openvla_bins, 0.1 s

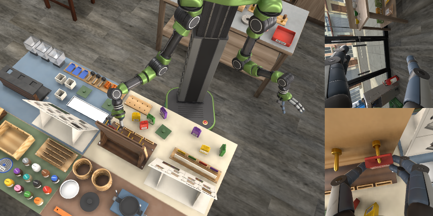R -319 124 1820, -37 78 51, -82 -53 21, 50, tips 0 -34 145, 12 36 147, -12 31 146. L 851 19 1837, 51 85 14, -38 8 92, 126, tips 0 75 145, 12 -74 147, -12 -74 147. Base. Camera 2602, 8 -49 -87

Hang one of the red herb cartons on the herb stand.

128 128 128 128 128 128 108 128 127 128 128 129 128 128 129 128 128 128 128 128 128 128 255 128 128 128 128 128 128 128 128 128 128 128 128
